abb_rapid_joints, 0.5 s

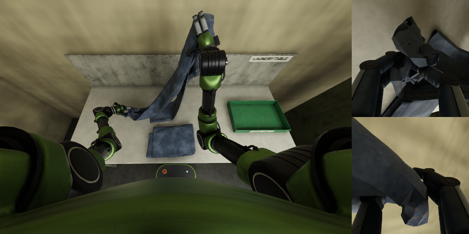R joints -17 26 133 -21 -84 -21, 661 -90 740, 91 24 34, -41 41 81, 0, tips 0 -6 141, 12 10 145, -12 10 145. L joints 37 24 48 71 -86 72, 583 378 113, 29 -42 -86, 49 -71 51, 0, tips 0 7 141, 12 -10 145, -12 -9 145. Torso joints 819. Base. Head 0 63. Camera 99 2 984, 45 0 -89, 0 -100 0
T_ROB_R: MoveAbsJ [-17.0,25.5,132.5,-21.2,-84.5,-21.4], vmax, fine, tool0;
T_ROB_R: g_MoveTo 0.0;
T_ROB_R: Set_thumb [0.0,-6.2,140.8];
T_ROB_R: Set_index [11.5,9.6,145.2];
T_ROB_R: Set_middle [-11.5,10.1,144.9];
T_ROB_L: MoveAbsJ [36.8,23.9,48.2,70.8,-85.8,72.3], vmax, fine, tool0;
T_ROB_L: g_MoveTo 0.0;
T_ROB_L: Set_thumb [0.0,6.6,141.4];
T_ROB_L: Set_index [11.5,-10.3,144.8];
T_ROB_L: Set_middle [-11.5,-8.6,144.7];
Set_torso [819.0];
Set_base [0.0,0.0,0.0];
Set_head [0.1,63.0];

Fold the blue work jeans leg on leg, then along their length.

T_ROB_R: MoveAbsJ [-17.0,25.5,132.6,-21.2,-84.4,-21.4], vmax, fine, tool0;
T_ROB_R: g_MoveTo 0.4;
T_ROB_R: Set_thumb [0.0,8.1,133.9];
T_ROB_R: Set_index [11.5,-5.0,137.7];
T_ROB_R: Set_middle [-11.5,-4.2,138.0];
T_ROB_L: MoveAbsJ [36.8,23.8,48.3,70.8,-85.8,72.4], vmax, fine, tool0;
T_ROB_L: Set_thumb [0.0,-8.4,133.2];
T_ROB_L: Set_index [11.5,4.1,138.0];
T_ROB_L: Set_middle [-11.5,4.6,138.2];
Set_base [-0.1,0.0,0.0];
